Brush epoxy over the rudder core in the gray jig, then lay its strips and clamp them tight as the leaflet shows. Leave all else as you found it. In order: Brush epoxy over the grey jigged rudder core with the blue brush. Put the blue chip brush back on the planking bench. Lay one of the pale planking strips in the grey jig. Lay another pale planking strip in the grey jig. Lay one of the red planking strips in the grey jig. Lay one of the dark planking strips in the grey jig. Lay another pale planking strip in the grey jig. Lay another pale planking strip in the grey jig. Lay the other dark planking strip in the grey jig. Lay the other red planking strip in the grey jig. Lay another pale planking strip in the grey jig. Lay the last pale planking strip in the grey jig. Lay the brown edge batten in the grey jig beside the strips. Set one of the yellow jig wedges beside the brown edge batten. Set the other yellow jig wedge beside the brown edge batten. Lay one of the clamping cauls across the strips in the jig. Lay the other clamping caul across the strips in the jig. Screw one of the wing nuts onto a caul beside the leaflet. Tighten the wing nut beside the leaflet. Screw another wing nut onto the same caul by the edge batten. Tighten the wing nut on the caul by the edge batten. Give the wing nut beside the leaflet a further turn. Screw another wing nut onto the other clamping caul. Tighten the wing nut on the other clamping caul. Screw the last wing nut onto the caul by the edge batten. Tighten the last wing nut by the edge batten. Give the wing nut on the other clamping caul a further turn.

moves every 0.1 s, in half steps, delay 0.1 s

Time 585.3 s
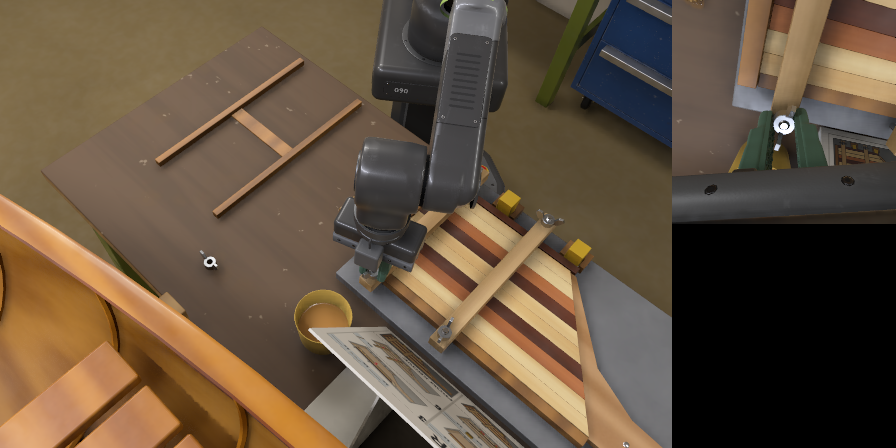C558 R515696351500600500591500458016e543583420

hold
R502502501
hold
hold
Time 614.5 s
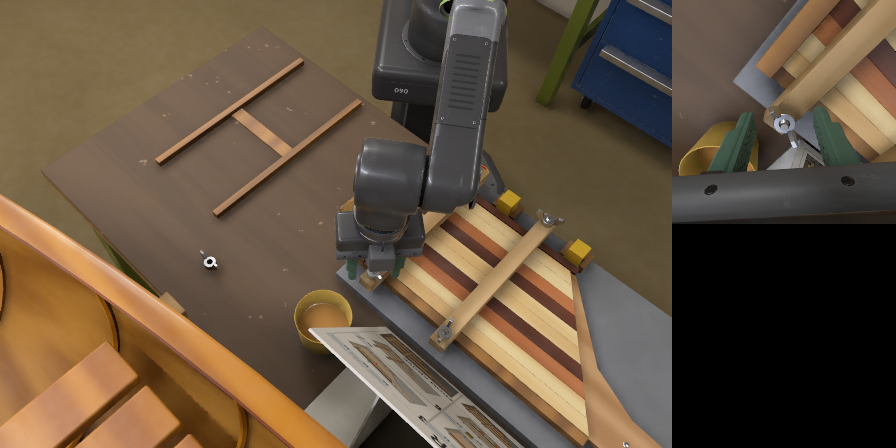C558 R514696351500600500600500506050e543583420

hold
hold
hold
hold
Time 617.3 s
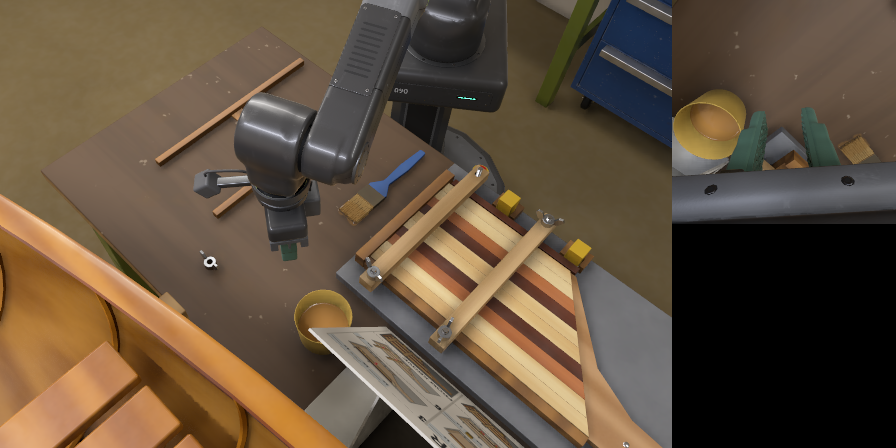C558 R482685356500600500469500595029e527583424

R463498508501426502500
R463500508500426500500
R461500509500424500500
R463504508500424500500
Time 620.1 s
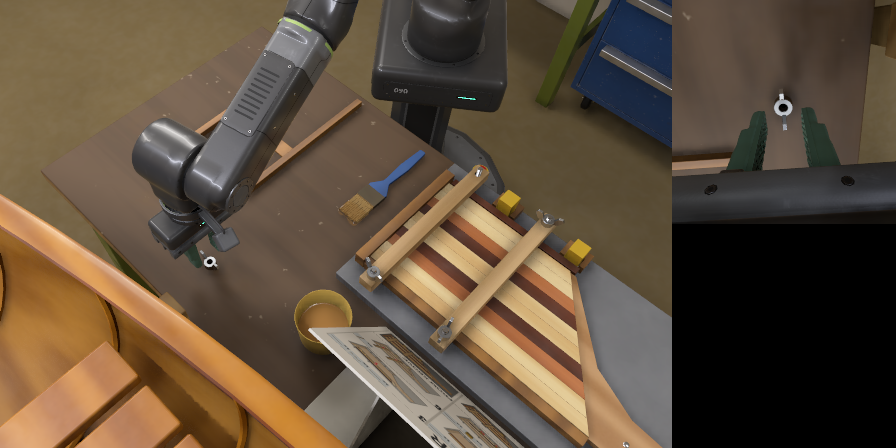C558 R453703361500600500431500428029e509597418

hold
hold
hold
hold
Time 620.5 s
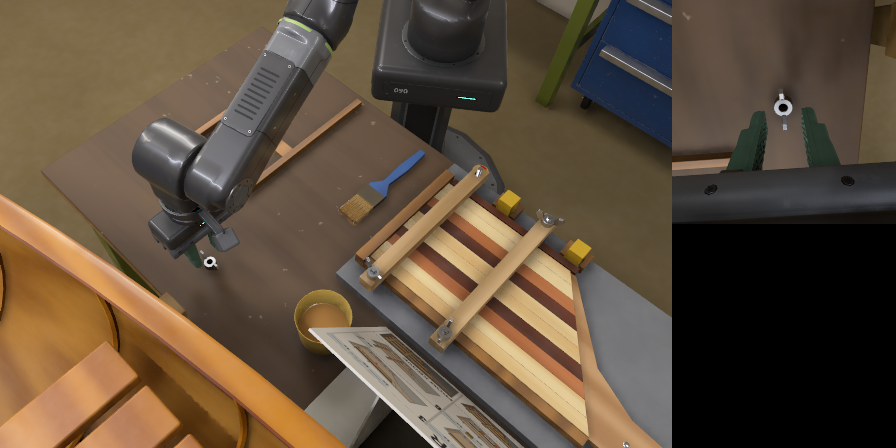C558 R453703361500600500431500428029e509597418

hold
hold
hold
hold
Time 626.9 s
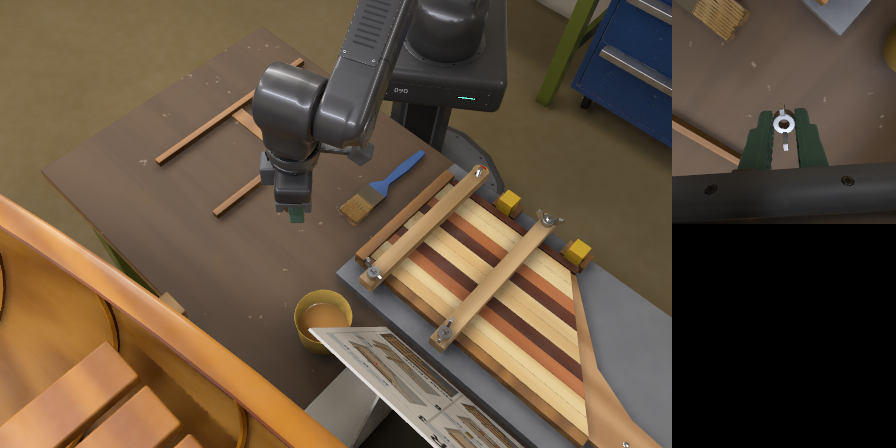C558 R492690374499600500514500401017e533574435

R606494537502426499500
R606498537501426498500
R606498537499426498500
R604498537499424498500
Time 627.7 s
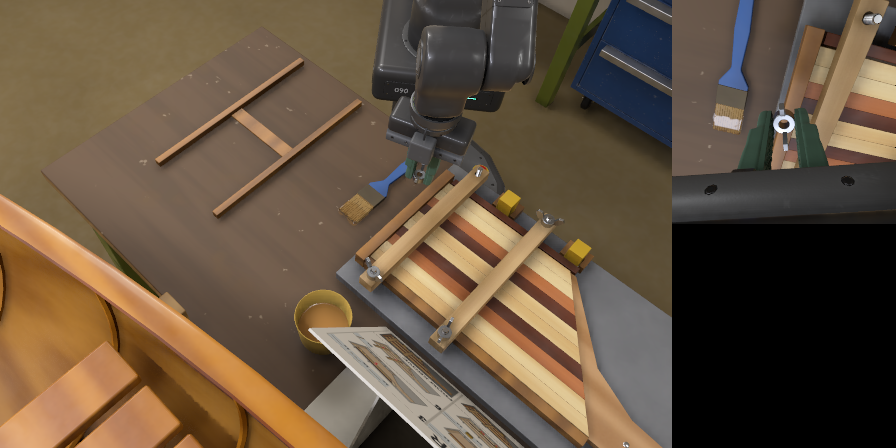C558 R538689390499600500596501472017e554563452

R596504531499448498500
R583508529499468498500
R560510521499484498500
R537510513
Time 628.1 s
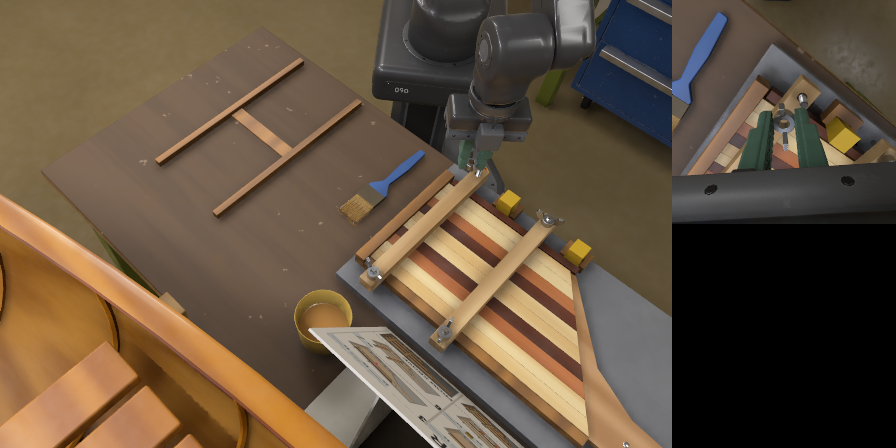C558 R556691396499600500600501501017e561562456

R516506506
hold
hold
hold
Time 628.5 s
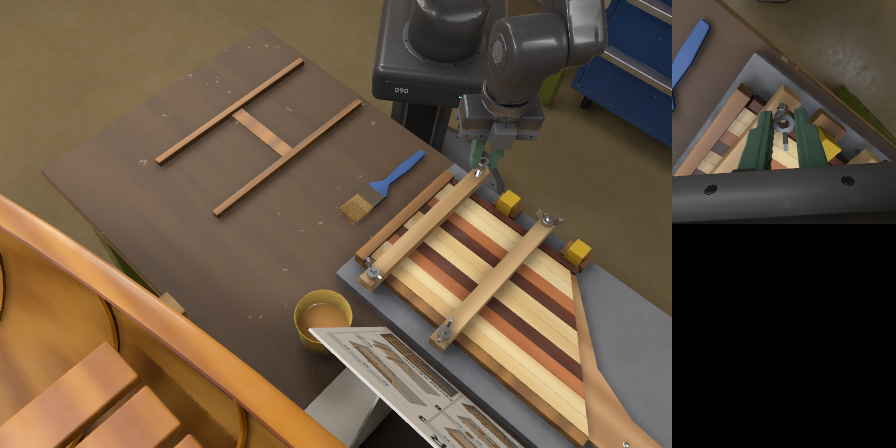C558 R558691396500600500600500500017e562562456

hold
hold
R498500501
hold
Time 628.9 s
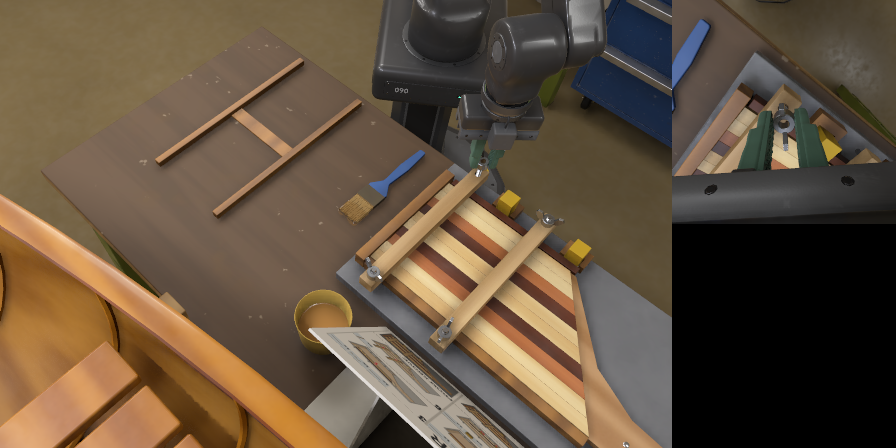C558 R558691396500600500600500500017e561562456

R498500501
hold
hold
hold
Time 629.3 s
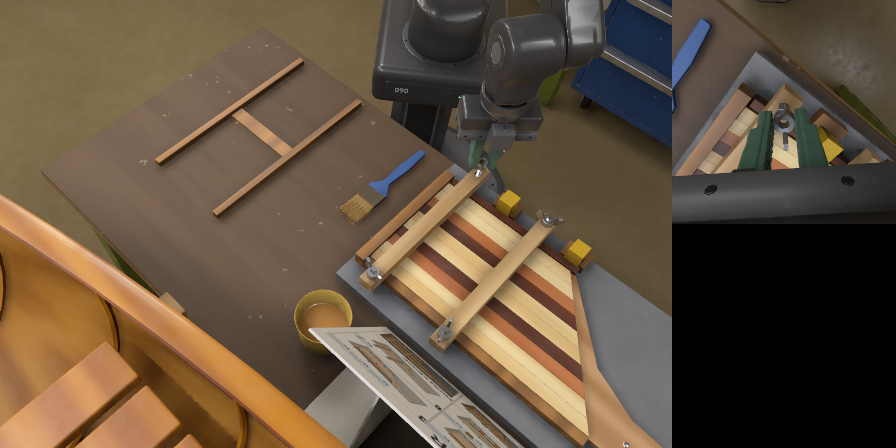C558 R558692396500600500600500500017e561562456

hold
hold
hold
hold
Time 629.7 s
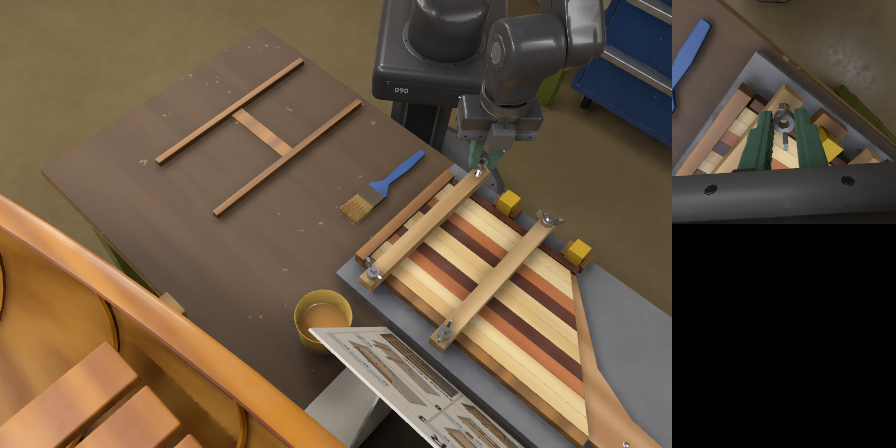C558 R558692396500600500600500500017e561562456

hold
hold
hold
hold
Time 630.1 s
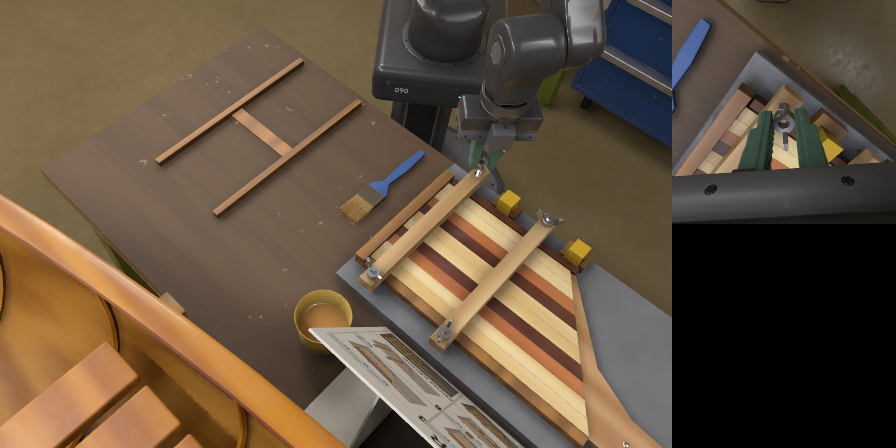C558 R558692396500600500600500500017e561562456

hold
hold
hold
hold
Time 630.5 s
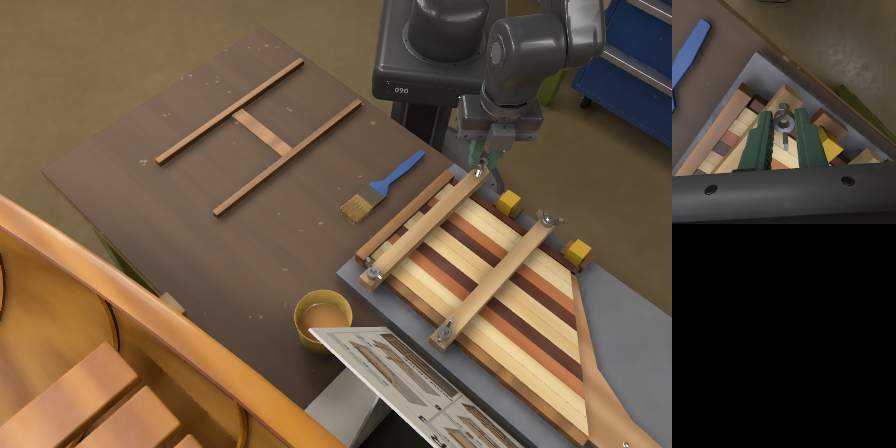C558 R558692396500600500600500500017e561562456

hold
hold
hold
hold
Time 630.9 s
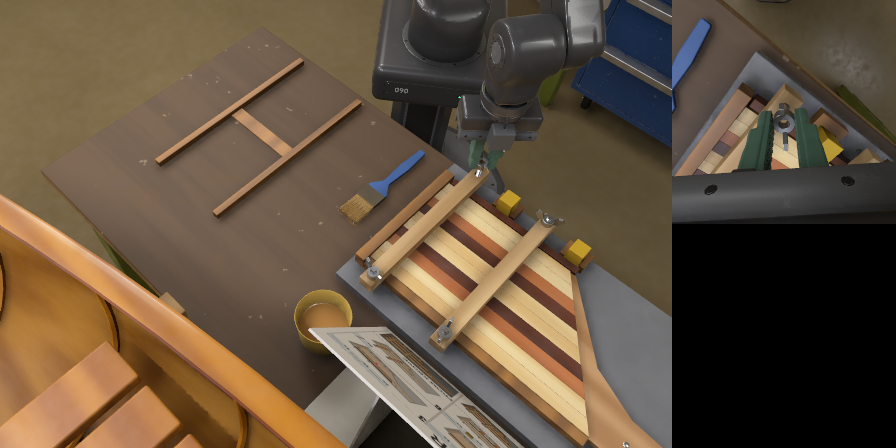C558 R558692396500600500600500500017e561562456

hold
hold
hold
hold
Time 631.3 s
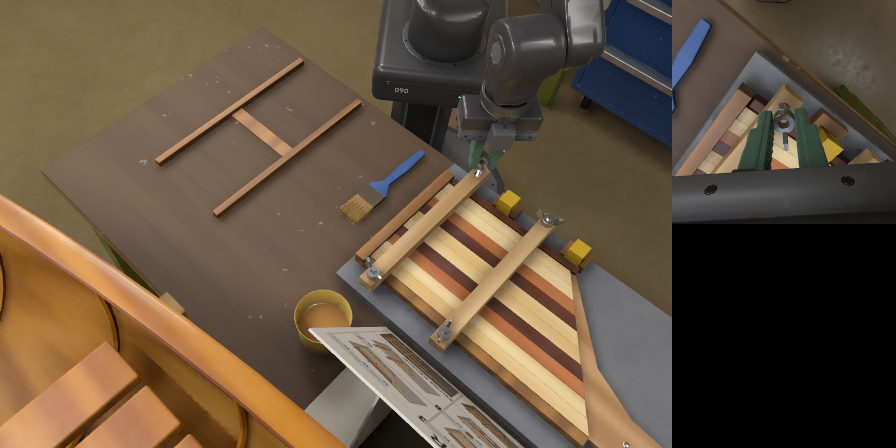C558 R558692396500600500600500500017e561562456

hold
hold
hold
hold
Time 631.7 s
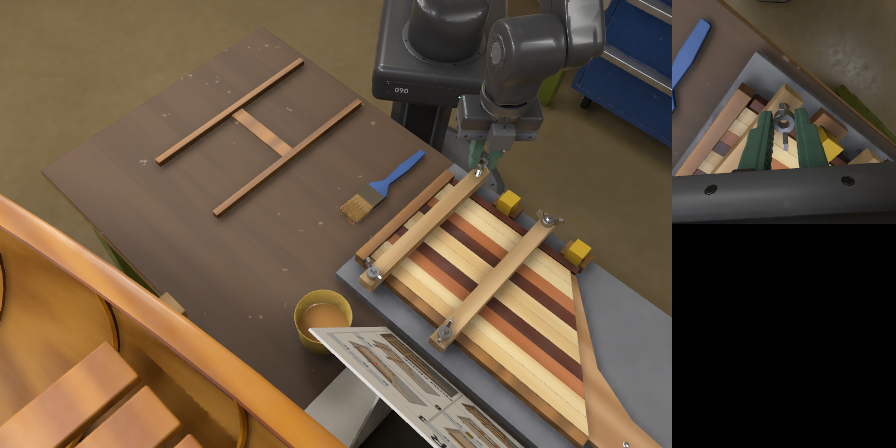C558 R558692396500600500600500500017e561562456

hold
hold
hold
hold
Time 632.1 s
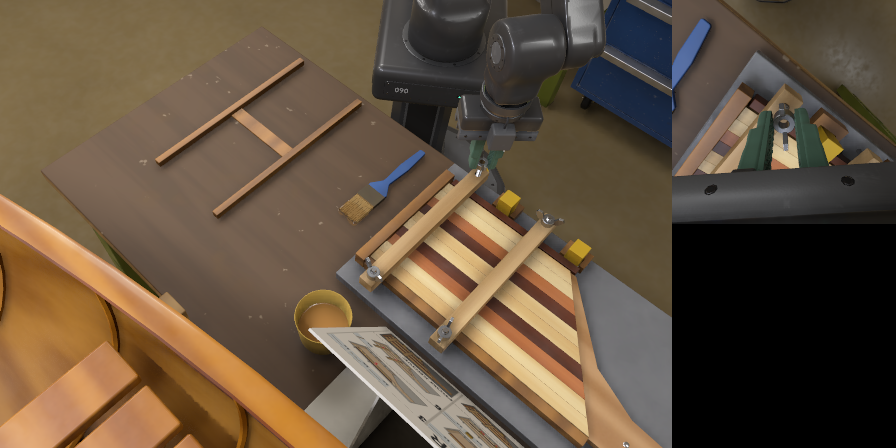C558 R558692396500600500600500500017e561562456

hold
hold
hold
R499502502
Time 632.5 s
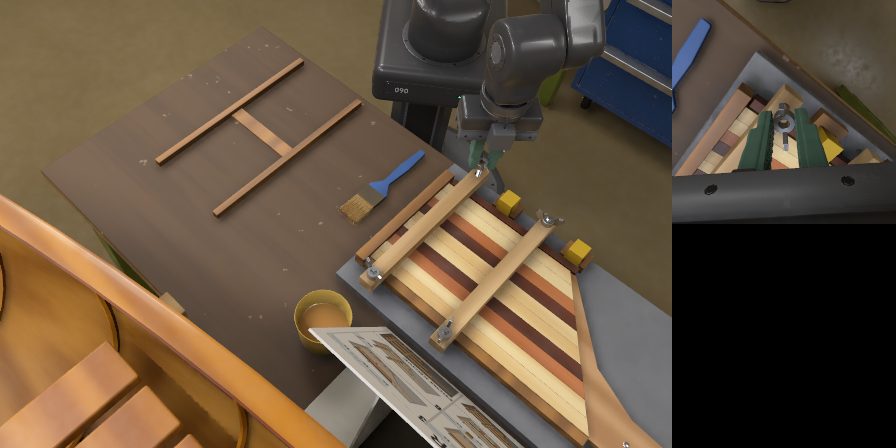C558 R558692396500600500600500500017e561562456

R500506500500502500500
R500506500
R501506502
R499506502
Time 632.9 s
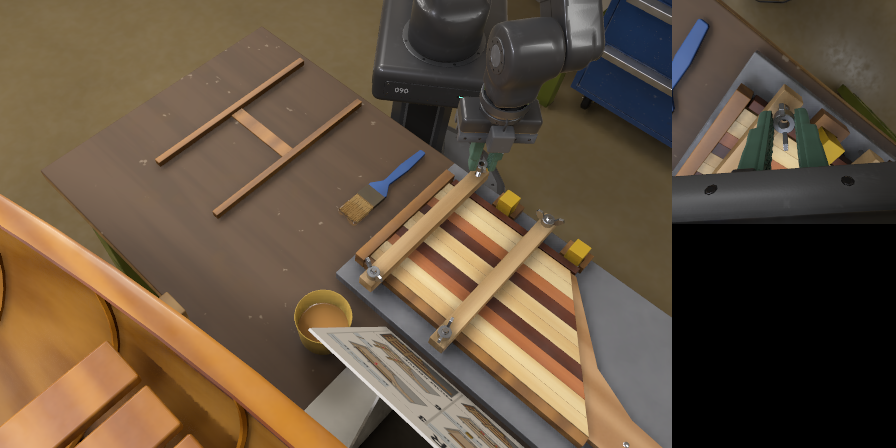C558 R558693396500600500600500499017e562563455

R499506502
R499508502
R499510502
R499512502
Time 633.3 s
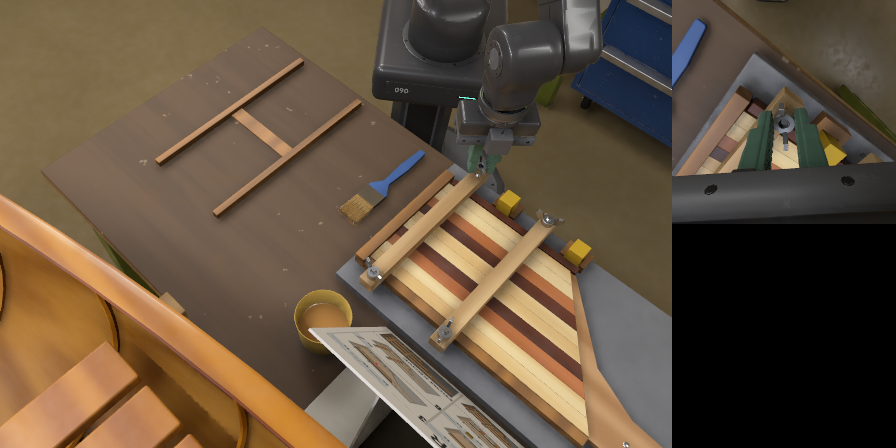C558 R558695396500600500600500499017e562563453

R499510502
R499506502
hold
hold
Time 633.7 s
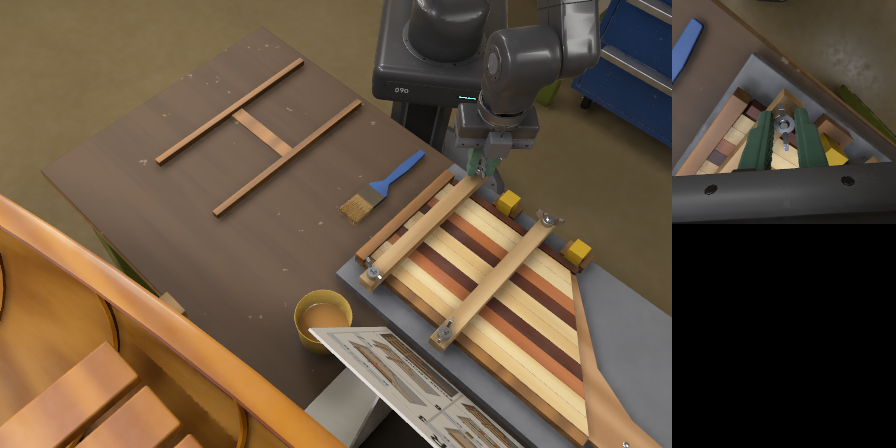C558 R558696396500600500600500499017e562564452

hold
hold
hold
hold
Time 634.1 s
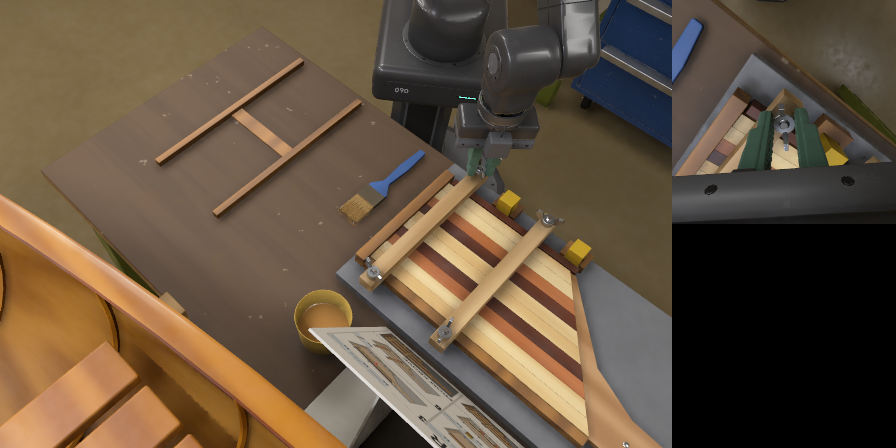C558 R558696396500600500600500499017e562564452

hold
hold
hold
hold
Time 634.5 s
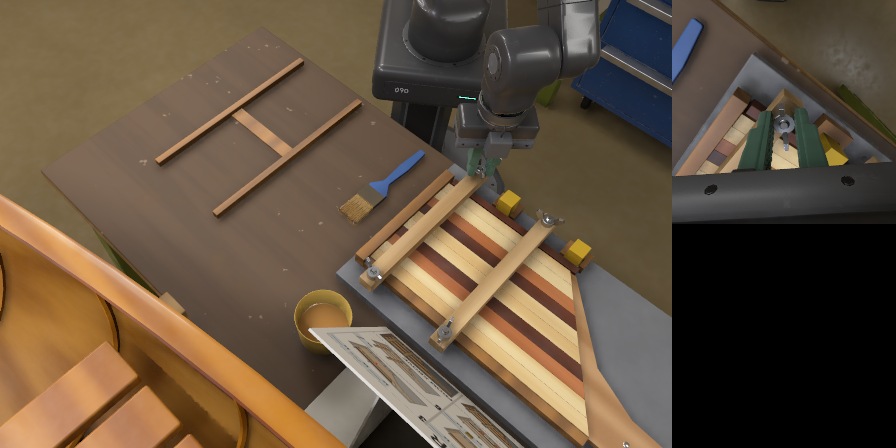C558 R558696396500600500600500499017e562564452

hold
hold
hold
hold
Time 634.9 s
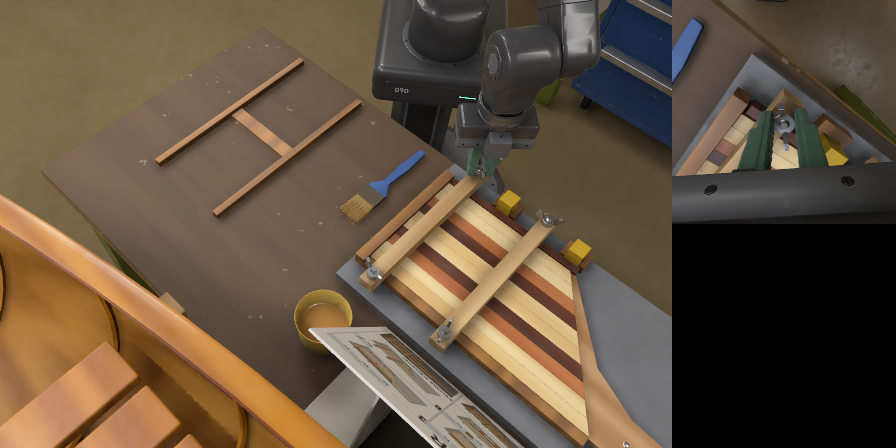C558 R558696396500600500600500499017e562564452

hold
hold
hold
hold
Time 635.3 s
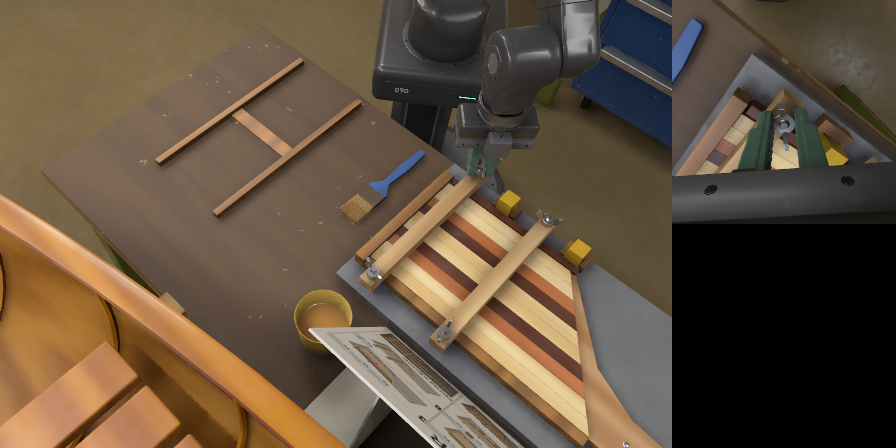C558 R558696396500600500600500499017e562564452

hold
hold
hold
hold
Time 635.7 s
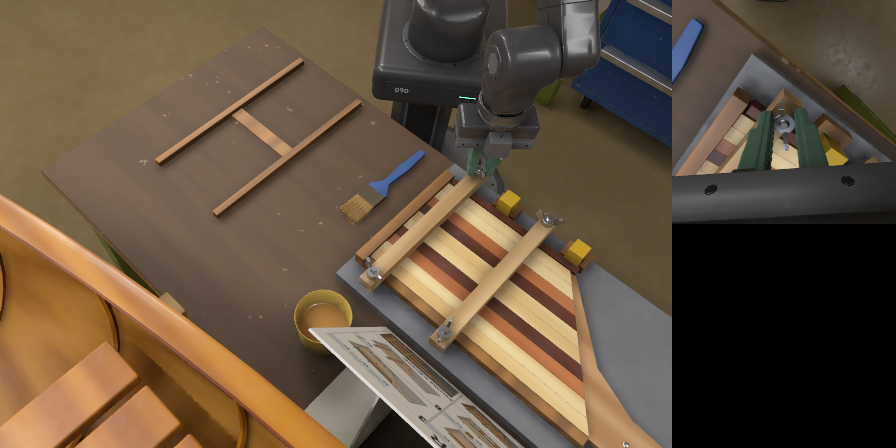C558 R558696396500600500600500499017e562564452

hold
hold
hold
hold
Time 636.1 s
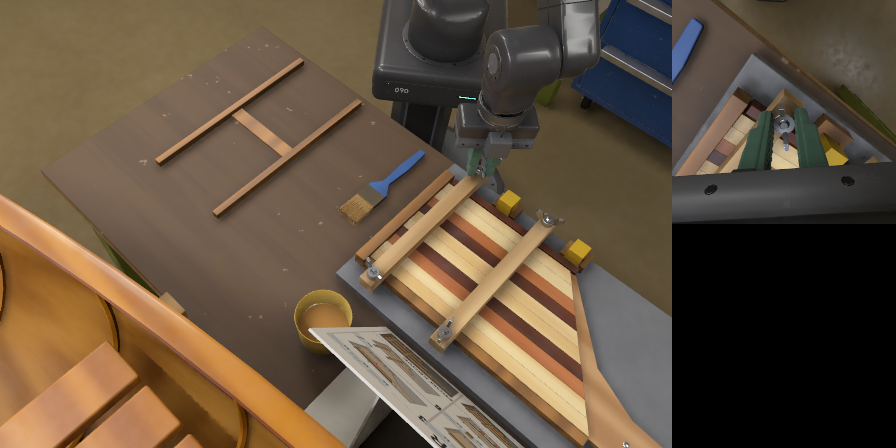C558 R558696396500600500600500499017e562564452

hold
R499502502502546499504
R499502502502592499500
R499502502501610502500
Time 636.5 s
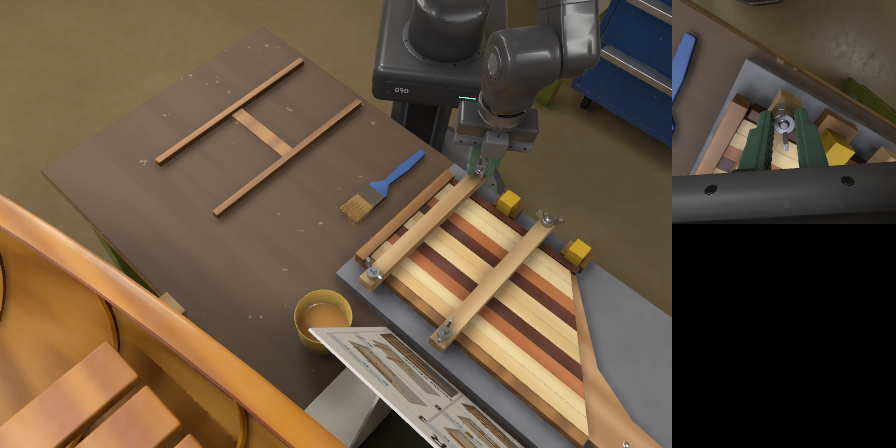C558 R558696396500600500594500467018e562564452

R499502502501612502500
R497502503500612500500
R497502503500612500500
R497502503501612502500
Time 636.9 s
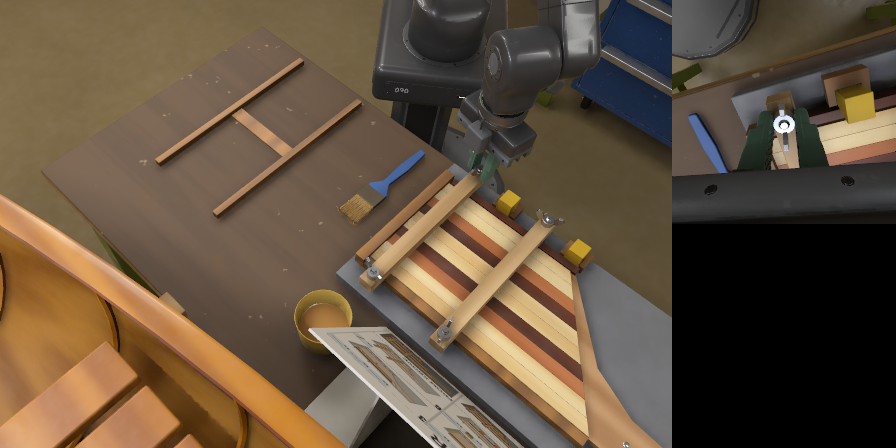C558 R558696396500600500539500408018e562564452

R497502503502612501500
R497502503502612499500
R497502503500612500500
R497502505501612502500
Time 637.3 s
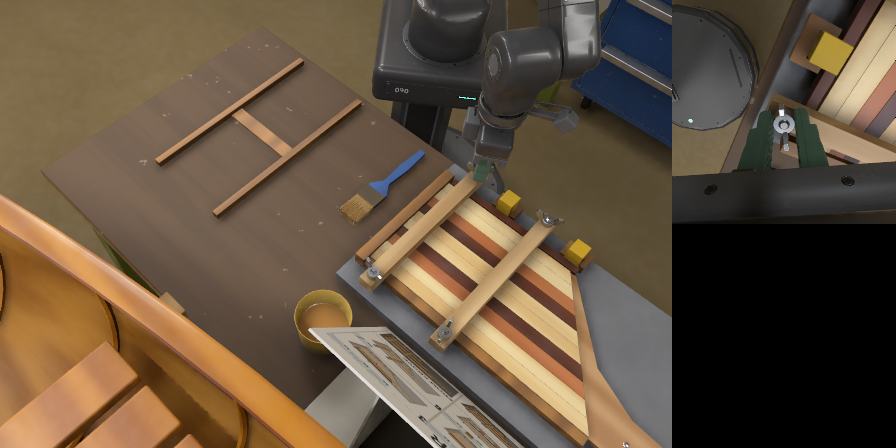C558 R558696396500600500457500410018e562564452

R497502505501612502500
R497502505500614500500
R497502505500614500500
R497502505502612499500
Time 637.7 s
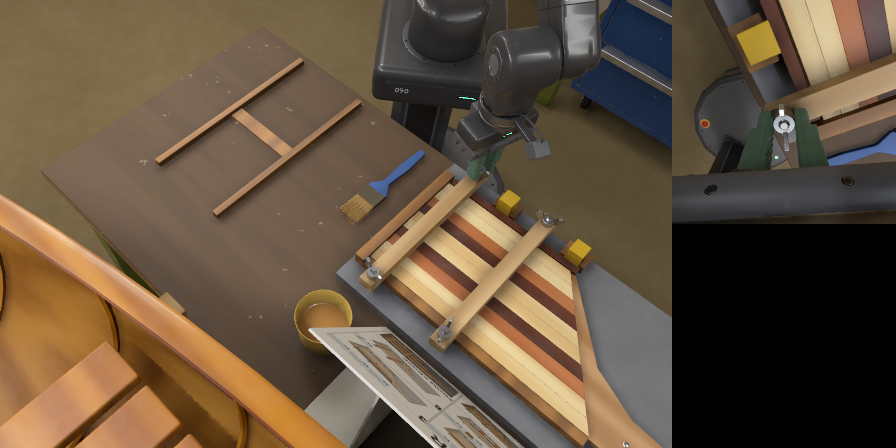C558 R558696396500600499404500472018e562564452

R497502505502612499500
R497502505502612499500
R497502505500612500500
R499502504501612502500
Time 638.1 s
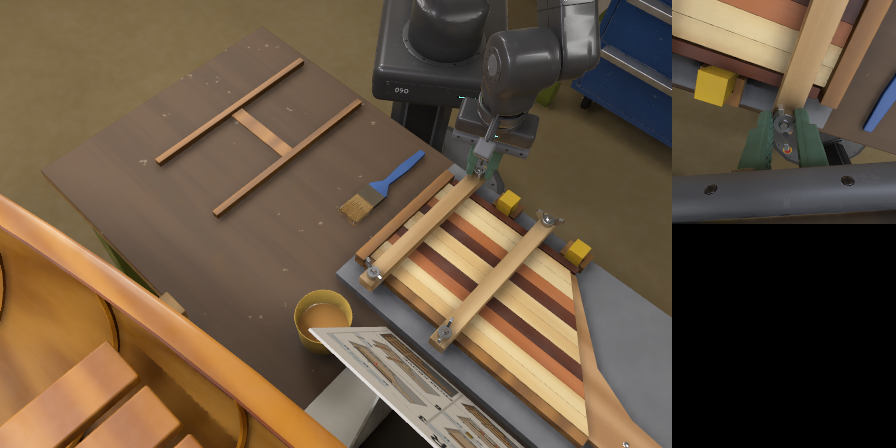C558 R558696396500600500415500552018e562564452

R499502504502612499500
R499500504502612499500
R499500504500612500500
R499500504500612500500
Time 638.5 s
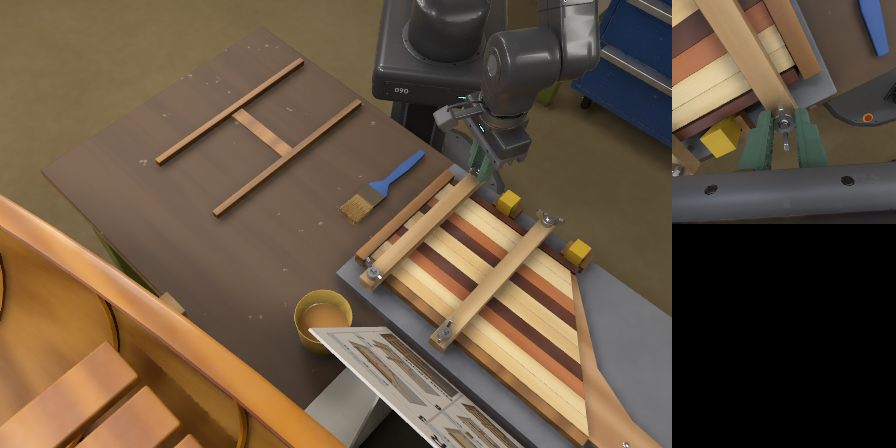C558 R558696396500600500481500598018e562564452

R499500504500612500500
R499500504501612502500
R499500504500612500500
R499500504500612500500
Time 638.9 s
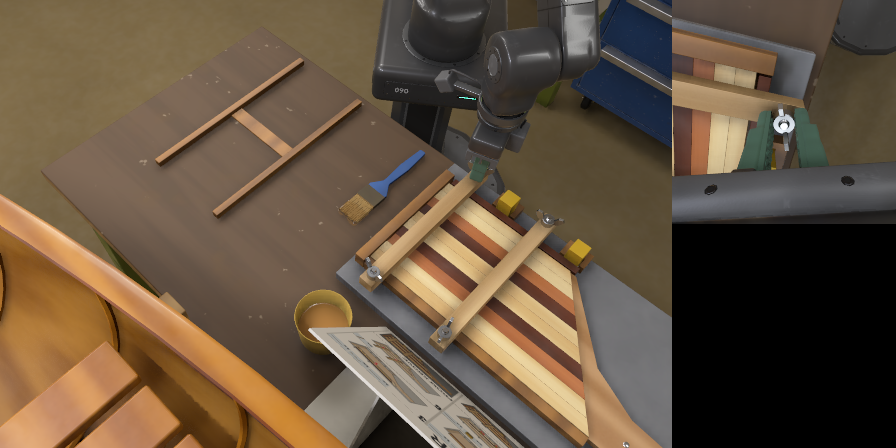C558 R558696396500600500561500580018e562564452

R499500502500604500532
R499500502500564500500
hold
hold
